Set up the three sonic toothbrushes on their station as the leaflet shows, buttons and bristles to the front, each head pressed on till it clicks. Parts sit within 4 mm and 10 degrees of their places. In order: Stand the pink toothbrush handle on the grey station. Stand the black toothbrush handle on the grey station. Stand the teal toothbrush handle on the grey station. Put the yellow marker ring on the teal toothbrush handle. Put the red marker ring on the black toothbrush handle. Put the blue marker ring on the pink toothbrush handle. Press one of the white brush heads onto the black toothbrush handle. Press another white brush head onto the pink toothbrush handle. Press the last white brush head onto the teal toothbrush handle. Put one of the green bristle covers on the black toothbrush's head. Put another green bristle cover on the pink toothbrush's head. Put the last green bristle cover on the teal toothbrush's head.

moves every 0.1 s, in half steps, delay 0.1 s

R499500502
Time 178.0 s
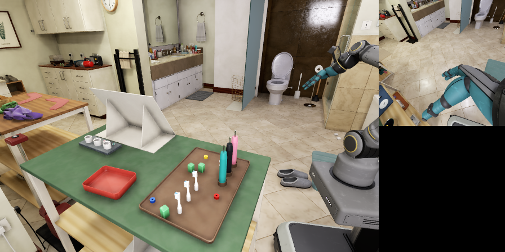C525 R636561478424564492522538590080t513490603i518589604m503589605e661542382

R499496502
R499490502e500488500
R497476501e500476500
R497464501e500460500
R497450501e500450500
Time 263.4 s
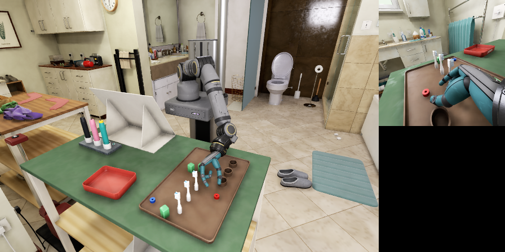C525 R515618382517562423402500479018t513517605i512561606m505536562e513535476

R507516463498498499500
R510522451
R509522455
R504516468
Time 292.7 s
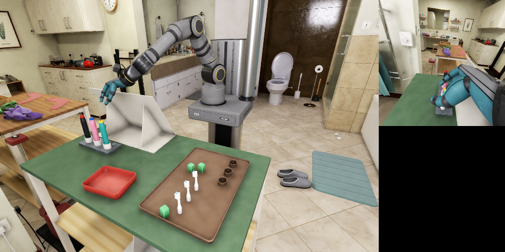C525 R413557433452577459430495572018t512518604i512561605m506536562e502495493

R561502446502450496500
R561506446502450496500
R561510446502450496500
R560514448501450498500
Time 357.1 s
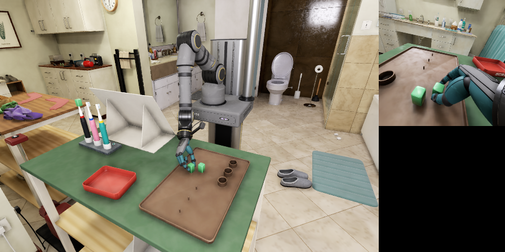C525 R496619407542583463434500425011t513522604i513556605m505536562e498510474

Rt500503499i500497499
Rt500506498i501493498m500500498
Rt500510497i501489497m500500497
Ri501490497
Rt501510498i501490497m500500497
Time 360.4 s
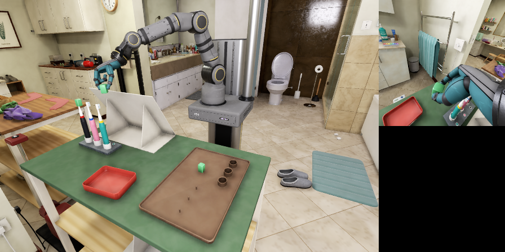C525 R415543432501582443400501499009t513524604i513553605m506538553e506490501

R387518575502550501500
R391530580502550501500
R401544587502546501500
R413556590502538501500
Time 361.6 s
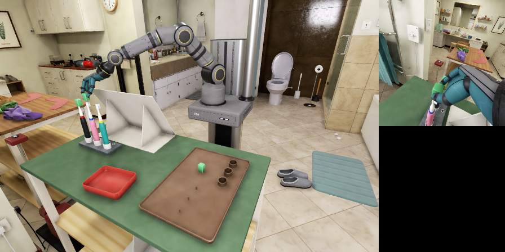C525 R380559463474583450411500546009t513524604i513553605m506538553e491502494

hold
hold
R501500498500502500500
R502502496500504500500
R502506496t500511497m500500499
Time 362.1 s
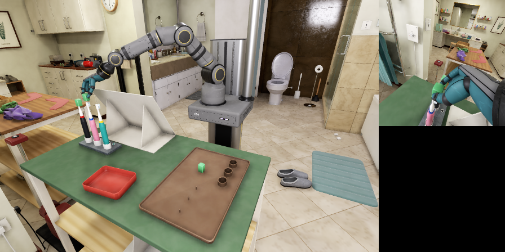C525 R380560463474583451411500546009t513524604i513553605m506538553e491502493

R500510496
R499514497
R500518500
R500522500
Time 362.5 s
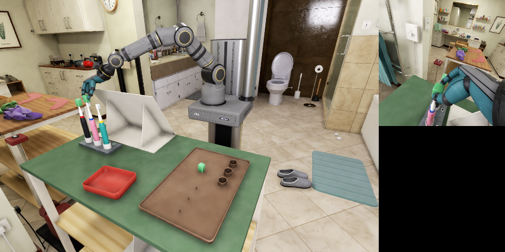C525 R380561462473583451412500547009t512524604i513554605m506537552e491502492

R500526500
R500528500
R500528500
R500522500
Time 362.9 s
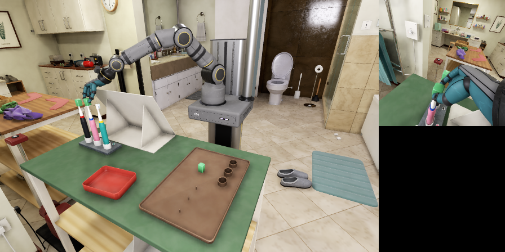C525 R380566463473583451412500547009t512524604i513554605m506537552e490503492

R500516500
R500510500
hold
hold
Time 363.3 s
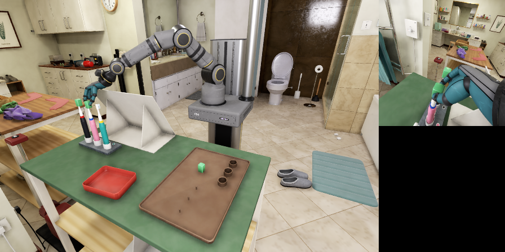C525 R380568463473583451412500547009t512524604i513554605m506537552e489504491

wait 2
Rt501505499i501495499
Rt499500500i500499500
Rt500499500i500501500
Rt500498500i500502500
Rt500498500i500502500
Rt500497500i500503500
Rt500494500i500506500m500499504
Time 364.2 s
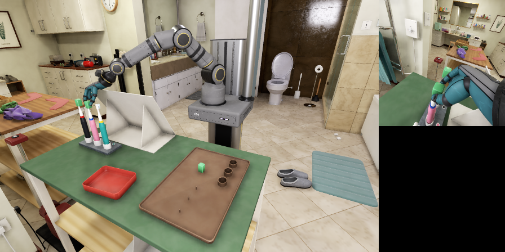C525 R380569463473583451412500547013t512521605i513556605m506537552e489504491

Ri500506500m500500505
Rm500500505
Rm500500505
Rm500500505
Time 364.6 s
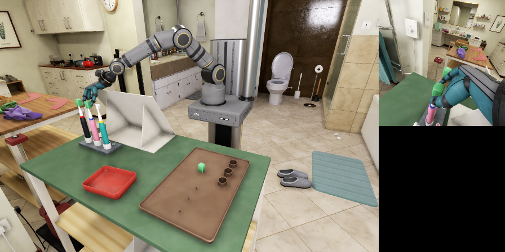C525 R380569463473583451412500547020t512516605i513562605m506537557e489504491

hold
R500494500
R500484500m500500501
R503462490
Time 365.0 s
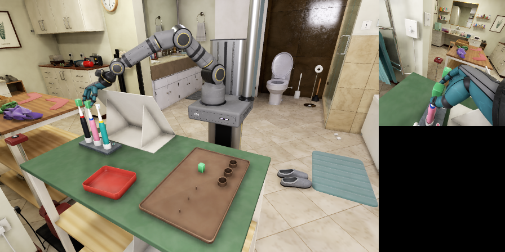C525 R380568463473583451412500547021t512516604i513562605m506537562e489504491

R511434476500496500500
R522410455500492500500
R535394439500486500500
R546392427500478500500
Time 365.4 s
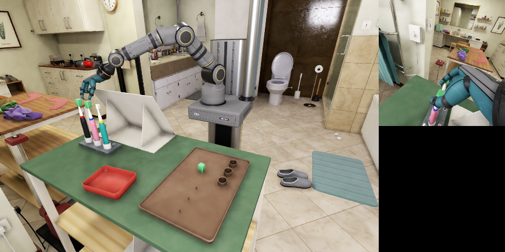C525 R382558458474583450411500545021t512516604i513562605m506537562e492502491

R559394420500470500500
R570404417501464498500
R581414417501460498500
R594430419501456498500
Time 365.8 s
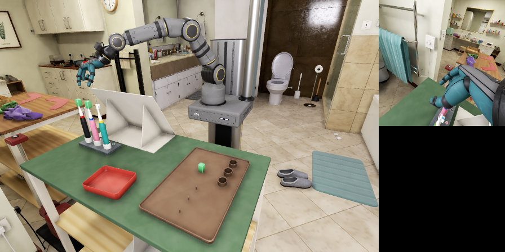C525 R392541445483583447405500530021t512516604i513562605m506537562e498497493

R606446421498456499500
R617466427498454499500
R623488432500454500500
R625510440500454500500
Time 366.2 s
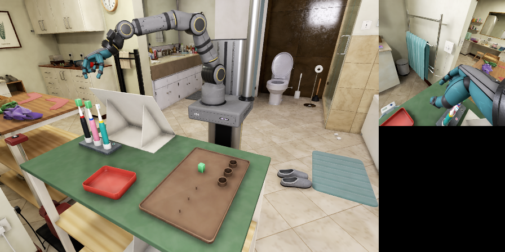C525 R410532432497583444400500505021t512516604i513562605m506537562e505492497

R627530446501456498500
R627548455501456498500
R624562460501456498500
R618574466499456497500
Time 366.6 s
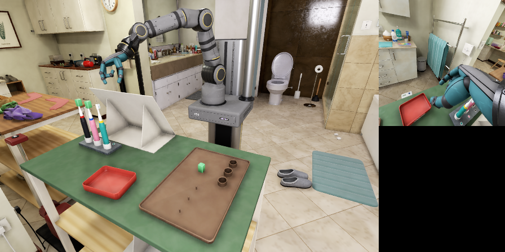C525 R432537424511583446402500480021t512516604i513562605m506537562e513488503

R614582470499458497500
R610590473501458498500
R608594476500458500500
R604598479500458500500
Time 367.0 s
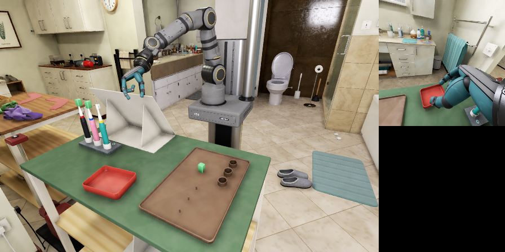C525 R451551419524583450409500458021t512516604i513562605m506537562e516487506

R601602482500458500500
R598604482500458500500
R594608485500458500500
R593610484500460500500
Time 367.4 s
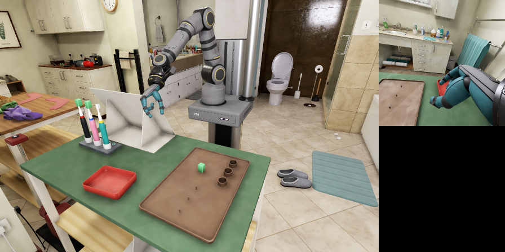C525 R468568416535583457422500437021t512516604i513562605m506537562e515487504

R590612485500462500500
R589614487500468500500
R589616487500472500500
R585618489500480500500
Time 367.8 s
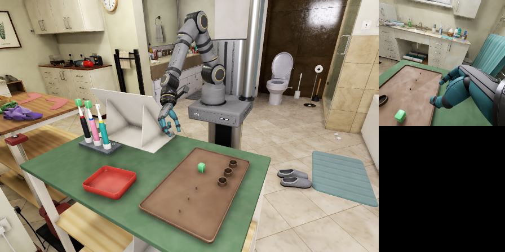C525 R484586413543583465436500423021t512516604i513562605m506537562e507491499

R581616489500486500500
R568608491
R554590493
R537564495e493536451
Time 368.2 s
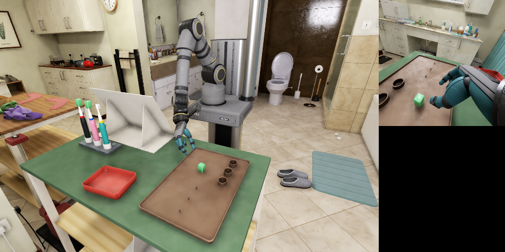C525 R497605412546583468443501418021t512516604i513562605m506537562e501498487

R521540495
R510520499
hold
hold
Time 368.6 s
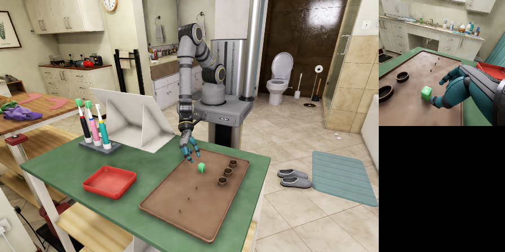C525 R501612411546583468443500418021t512516604i513562605m506537562e500503481

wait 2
R505506496
R512514491500498500500
R523530483
R530542478
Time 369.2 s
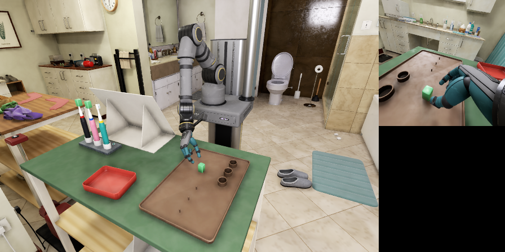C525 R502613411546583468443500418021t512516604i513562605m506537562e500504479

R528540481
R519528485
hold
hold
